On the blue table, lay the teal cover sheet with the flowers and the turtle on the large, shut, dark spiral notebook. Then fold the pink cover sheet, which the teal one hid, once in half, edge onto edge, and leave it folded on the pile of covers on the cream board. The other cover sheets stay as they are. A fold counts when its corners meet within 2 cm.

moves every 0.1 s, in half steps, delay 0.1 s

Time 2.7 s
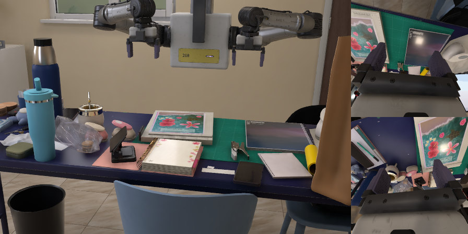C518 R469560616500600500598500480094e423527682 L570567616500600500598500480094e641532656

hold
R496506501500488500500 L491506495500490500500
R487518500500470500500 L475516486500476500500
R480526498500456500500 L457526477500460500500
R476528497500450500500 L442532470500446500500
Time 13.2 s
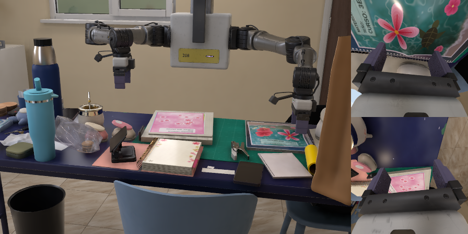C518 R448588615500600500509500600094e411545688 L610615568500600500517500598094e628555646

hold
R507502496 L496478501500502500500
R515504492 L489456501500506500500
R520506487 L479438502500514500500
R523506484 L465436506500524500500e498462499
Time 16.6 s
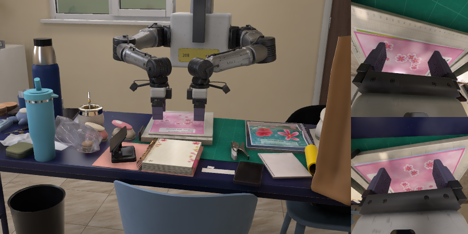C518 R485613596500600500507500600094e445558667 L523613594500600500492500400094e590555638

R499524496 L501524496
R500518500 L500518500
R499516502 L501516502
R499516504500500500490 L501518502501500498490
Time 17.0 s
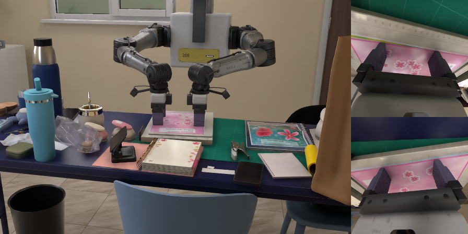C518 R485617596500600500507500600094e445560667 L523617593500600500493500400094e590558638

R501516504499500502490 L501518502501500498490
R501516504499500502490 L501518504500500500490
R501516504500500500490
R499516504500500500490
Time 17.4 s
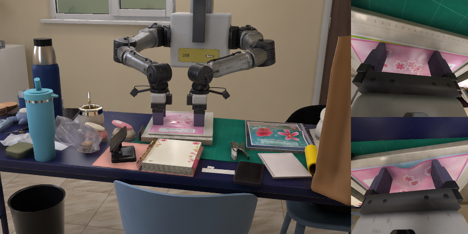C518 R485617596500600500507500600087e445560667 L523617593500600500492500400093e590558638

R500516506500500500490 L500518506501500498490
R500516506499500502490 L502518507501500498490
L502518507500500500490
R500516506500500500490 L502518509500500500490
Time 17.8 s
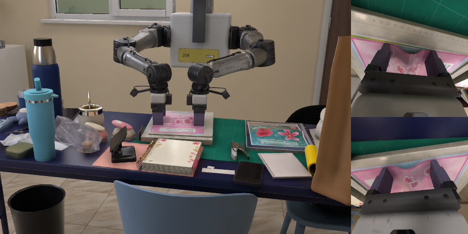C518 R485617595500600500507500600079e445561667 L522617592500600500493500400078e589558638

R500518508500500500490 L502518509501500498490
R500518508502500501490 L502518507501500498490
R500518508502500501490 L502518507501500498490
R502518509502500501490 L504518509501500498490
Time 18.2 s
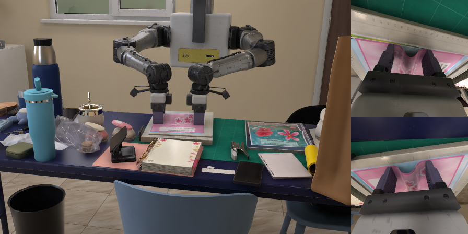C518 R485617595500600500507500600063e445561667 L522617592500600500493500400061e590558638

L503518511501500498490
R501518511501500502490
L504518509502502499507
R501518511502500501508
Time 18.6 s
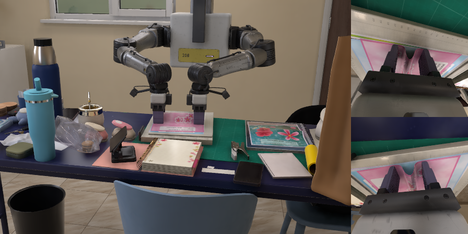C518 R485617595500600499507501600047e445561667 L522617592500600499493499400047e590558638

L502518509501500498500
hold
hold
R500504506500500500500 L500502506500500500500
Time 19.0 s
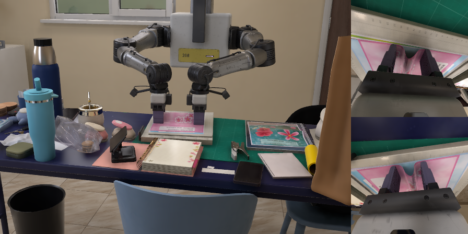C518 R485617595500600499507501600050e445561667 L522617592500600499493499400054e589558638

hold
hold
R501504504
R501504502 L501504502
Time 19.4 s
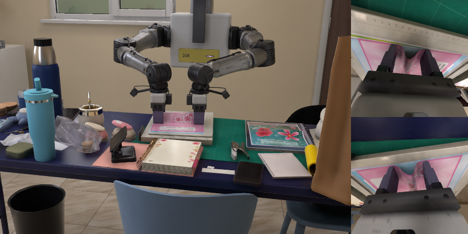C518 R485617595500600499507501600056e445561667 L522617593500600499493499400055e589558638

R501504502500500500497
R501504504502500501490 L501504504500500500490
R502502507502500501490 L502504507502500499490
R502498509502500501490 L504500507502500499490
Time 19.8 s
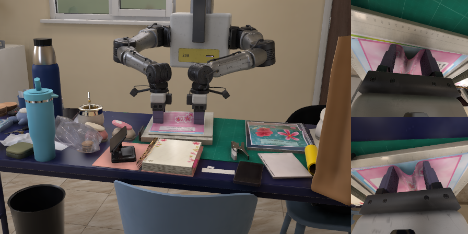C518 R485617595500600500507500600054e445560667 L522617593499600499493499400055e590558638

R500490506502500501492 L503492505
R501484502500500500490 L501484502
R500476500 L500476500500500500490
R500472500500500500490 L500472500500500500490
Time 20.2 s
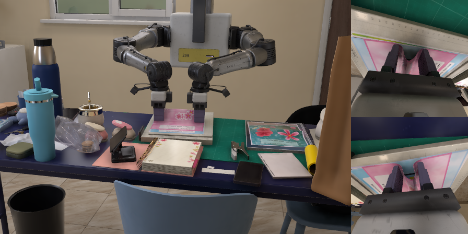C518 R485614597500600500507500600035e444559667 L523615594500600500493500400045e590556638

R500474500 L500474500500500500490
R500482500500500500493 L500480500500500500490
R500488500 L500486500500500500490
R500494500500500500513
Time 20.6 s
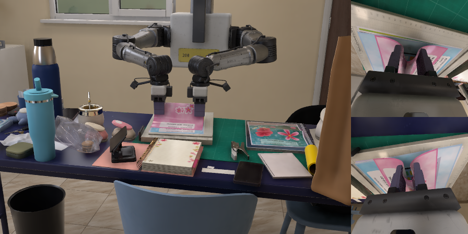C518 R485609597500600500507500600019e444556667 L523609594500600500493500400032e591554638

R500502500 L500504500
R500510500500500500528 L500510500500500500515
R500514500 L499514502
R500512500500500500537 L499512502500500500530
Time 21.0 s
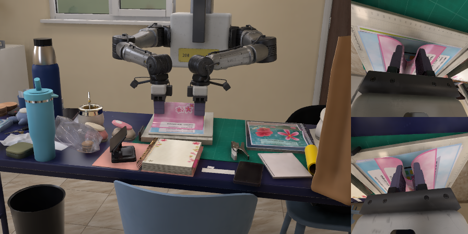C518 R485610596500600500507500600026e444557667 L523610594500600500493500400032e591554638

R500508500 L500510500
R500504500500500500534 L500504500500500500540
R500500500 L500500500500500500534
R500496500500500500531 L500494500500500500540
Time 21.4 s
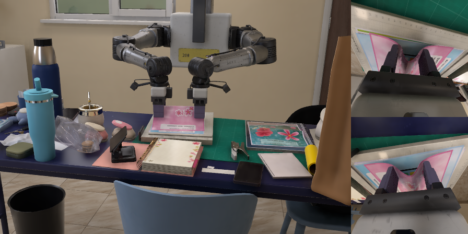C518 R485611596500600500507500600061e444558667 L523612594500600500493500400051e591555638

R500490500 L500490500
R500486494500500500515 L500486494500500500525
R499486483 L499486483
R499488481 L497490480
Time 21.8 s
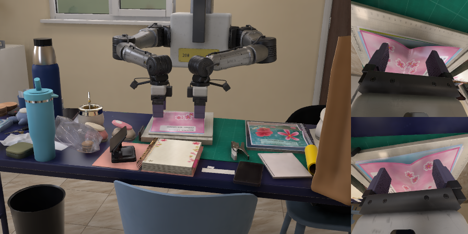C518 R485610596500600500507500600094e445557667 L523610593500600500493500400087e591555638

L499494489
hold
hold
hold
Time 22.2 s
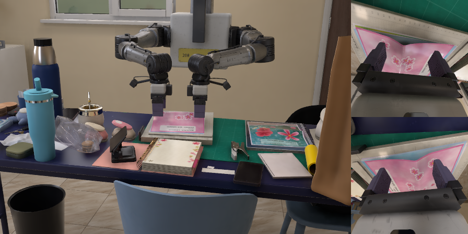C518 R485608594500600500507500600094e447556666 L523608591500600500493500400094e589554638

R501516498 L502516499
R503532497 L505532497e500510500
R504538501 L504540499
R502536501 L500536500
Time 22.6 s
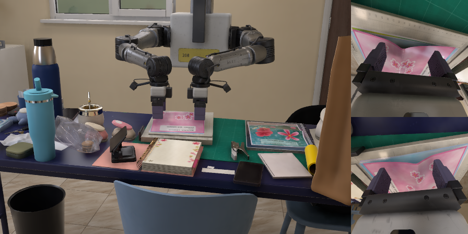C518 R485611593500600500508500600094e448558666 L523611591500600500493500400094e589555638

R500532500 L500532500
R500524500e505506497 L498524499
R500520500 L500518500
R499520502 L499522502
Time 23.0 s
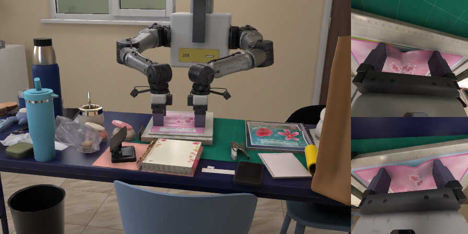C518 R485617593500600500508500600094e449561666 L523617590500600500493500400094e588558639

R501522504502500501490 L501524504500500500490
R501522504502500501490 L500524506501500498490
R500522506500500500490 L500524506501500498490
hold
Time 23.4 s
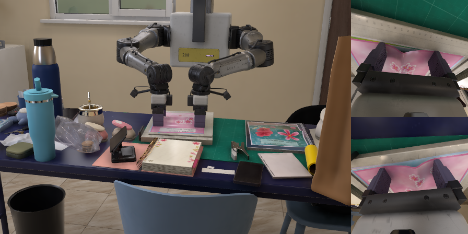C518 R485617593500600500507500600094e449561666 L523617590500600500493500400094e588558639

R500522506502500501490
R502522507502500501490 L502524509500500500490
R501522511500500500490 L501524511500502500490
R502522513502500501490 L501524511501502498490
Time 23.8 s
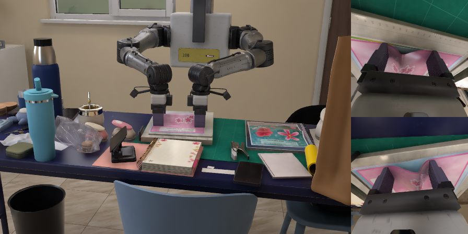C518 R485617592500600500507500600078e449561666 L523617589499600500493500400085e588559639

R501522511502500501490 L501524511501500498490
R502522509500500500490
R501522511502500501490 L503524511500500500490
L503524511501502498490
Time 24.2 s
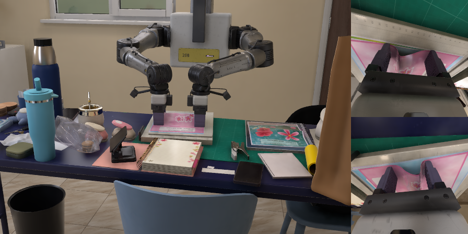C518 R485617592500600500507500600063e449561666 L523617589500600500493500400077e588559639

L502524509501502498490
L502524509500500500490
L503524511500500500490
hold
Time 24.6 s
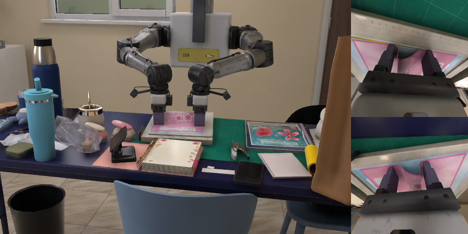C518 R485617592500600500507500600056e449561666 L523617589499600500493500400061e588559639

hold
hold
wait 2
R502504507500500500500 L502504507
hold
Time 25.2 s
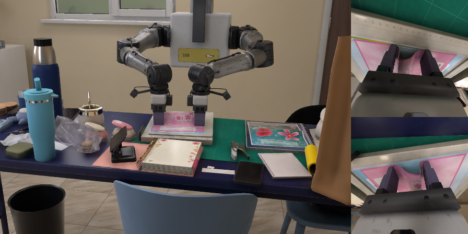C518 R485617592500600500507500600056e449561666 L523617590500600500493500400054e588559639

L501504504500500500500
hold
hold
hold
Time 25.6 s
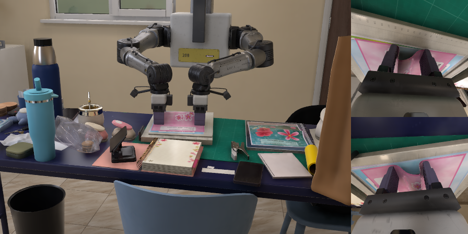C518 R485617593500600500507500600055e449561666 L523617590500600500493500400052e588559639

R499502504502500501490 L501504504500500500494
R498500506502500501490 L501502504500500500490
R501494504500500500490 L501496504500500500490
R499488504500500500490 L501488502500500500490
R499480502500500500490 L500480500500500500490
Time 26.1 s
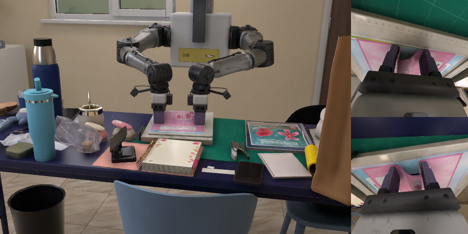C518 R485616593500600500507500600045e448560666 L523616591499600500493500400043e589558638

R500472500500500500490 L501472498501500498490
R501464498500500500490 L501466498501500498492
R501462498500500500490 L500462500500500500490
R500458500500500500490 L499458502
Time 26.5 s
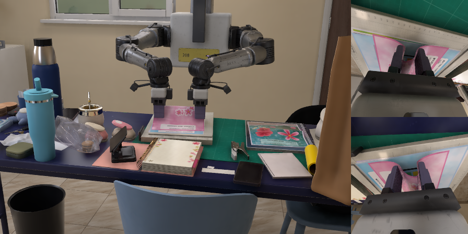C518 R485610593500600500507500600036e448558666 L523611590500600500493500400028e589555638

R500456500500500500490 L500456500500500500490
R500456500500500500490 L500454500500500500490
R500456500500500500490 L500456500500500500494e500472500
R500458500500500500493 L500460500e498474499
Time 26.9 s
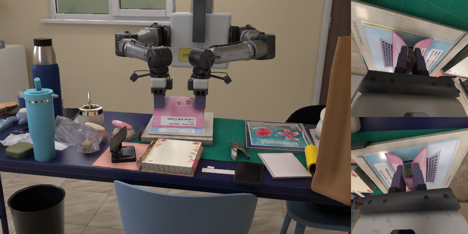C518 R485601593500600500507500600017e447553666 L523601591500600500493500400014e590551638

R500466500 L500466500e501478502
R500482500 L500480500
R500496500
hold
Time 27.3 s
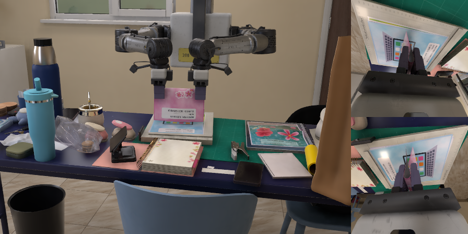C518 R485594593500600500507500600010e448549666 L523594591500600500493500400009e589546639

hold
hold
R499506498476500503500 L501506498477500501500
R499512498451500504500 L501512498451500502500
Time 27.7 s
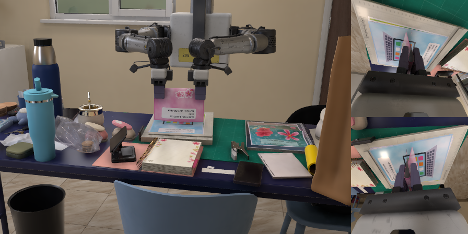C518 R485594593500600498507502600010e448549666 L523594590500600498493498400009e589546639

R499516502443500504500 L499516502443500504500
R499518504441500503500 L499516502442500506500
R499520502441500503500 L501518498442500506500
R499522502443500504500 L502522501443500504500
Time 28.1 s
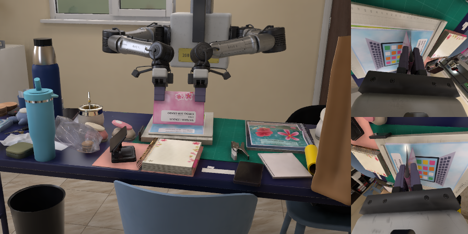C518 R485597593496590456506544590009e433551672 L523597590497590456494456410009e599545639

R499530504445500503500 L503530505445500503500e510510501
R500534508449500504500e471540521 L502534509449500504500e506524500
R500528508458500502500e481536515 L500528508457500504500e501528498
R502520507470500502513 L500522506470500502513
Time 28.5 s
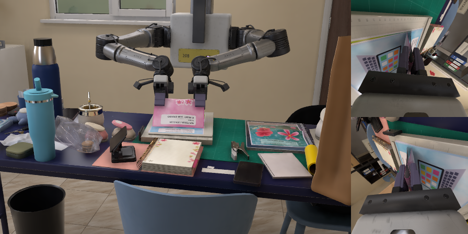C518 R485604595494566425505575566009e424558677 L523604592495566425495425434009e603548639

R500516513496500501500 L501516511496500499500
R501510519519498499526 L501510519521500500526
R501510523532500497500 L501508523532500499500
R502512528538500497526 L502510528537500496530
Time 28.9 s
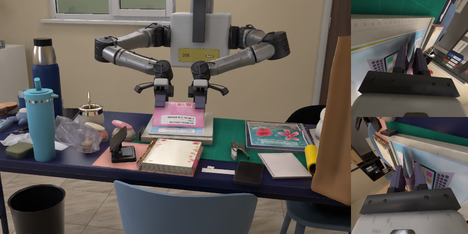C518 R485607598495567426505574567027e422561679 L523607595494567426496426433023e603550639

R504512530538500497500 L502512530538500497500
R502514530536500498521 L502514530538500497524
R502512528536500498500e506496495 L502514528537500496500e498496499
R501508523538500497512e513482491 L501510523536500498514e496496501
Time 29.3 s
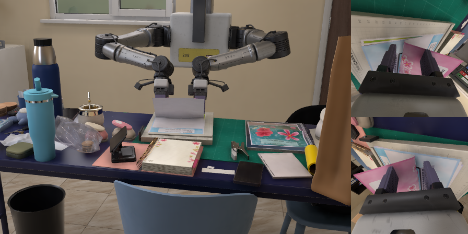C518 R486610604496585447506553585061e423558678 L524610602497585448494448415059e604550639

R502508515538500497500e521484485 L501508517536500498500
R502506509536500498500 L501506511538500497500
R501508504536500498500 L501508504538500497500
R500512500538500497500 L500512500536500498500
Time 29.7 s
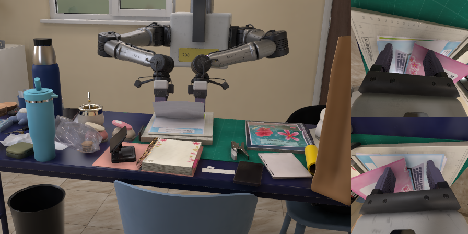C518 R486611607498596473507527596069e427555675 L524611605498596474493474404068e602549639

R501510498538500497500 L499510498536500498500
R501510496536500498500 L499510496536500498500
R501508496532500497500 L499508496532500497500
R501506498526500497500 L501506498528500498500
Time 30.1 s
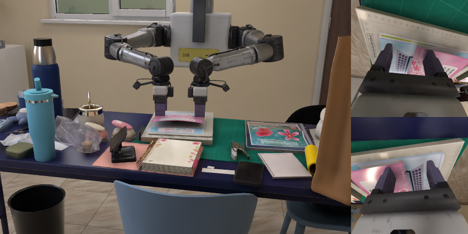C518 R486613607500600501508499600069e435557671 L524613604500600500493500400068e598553639

R500504500515500498500 L500504500517500499500
R499502502506500500500
hold
hold
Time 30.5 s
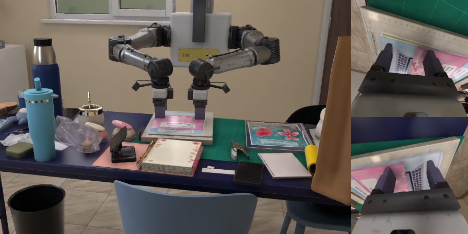C518 R486614607501599511507489599069e440559669 L524614604501599511493511401068e594556638

R499504502 L501502502
R499506504 L501504504
R500504508 L502506509
R501502511 L501504511
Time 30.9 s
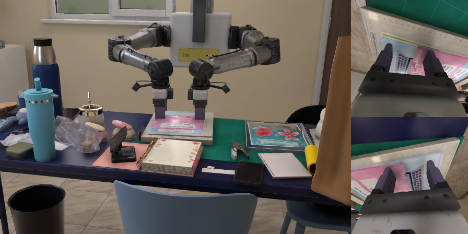C518 R486614607501599510507490599069e439559669 L524614604501599511493511401068e595556638

R501502511 L501502511
R500502508 L502502509
R500502506 L500500506
hold
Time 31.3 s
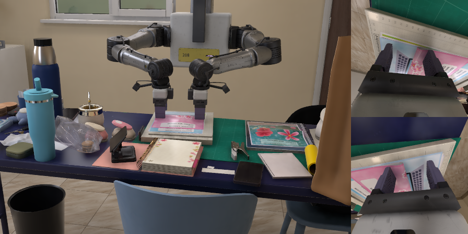C518 R486615609501599510507490599069e438559670 L524615606501599510493510401069e596556638

hold
R500500500
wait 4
R495482496493516502484
R492462491489536503465e484472506
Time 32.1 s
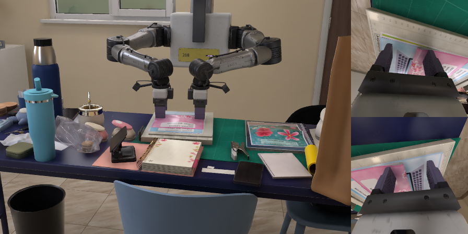C518 R486613609501600508512492599069e437558670 L524615607501599510493511401068e596556638

R496458491492556498500e486472506 L500502500e502496501
R505466491500568487460e488486505
R515476492511576478463
R518488495519578472463
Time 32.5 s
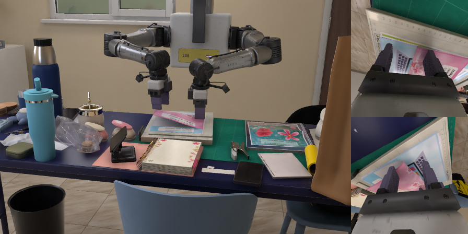C518 R486606607509599504550492586049e434554671 L524615606501599510493511401068e596555638

R522492496519576470500
R523496494520576468473
R523496494520578468500e480520513
R523500494520576468483e477520514
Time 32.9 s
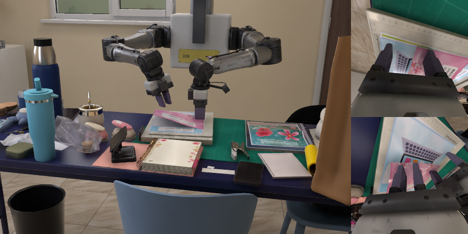C518 R492604606538592505586463535008e431560673 L524615607501599511493511401068e596556638

R525502493517570470500
R525510493516562473500
R529520494511538484500
R528532496
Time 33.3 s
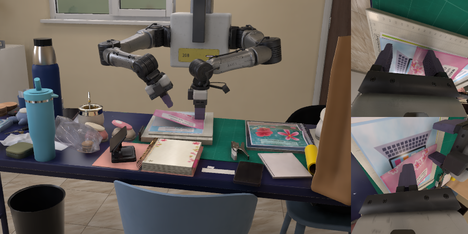C518 R497606604554584495584446494000e428564675 L524615607501599511493511401068e596555638

R526532497
R519526499
R508520502 L499500504
R501514504
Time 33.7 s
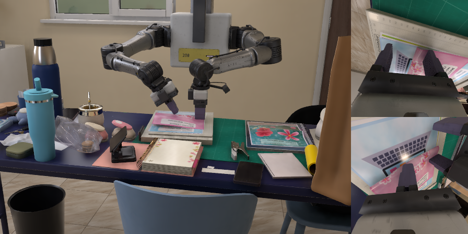C518 R501612604554584495583445492000e431568674 L524615607501599511493511401068e596555638

R500508506 L500500506
R502506509 L502502509
R502508509 L502502509
R502508509 L502502509
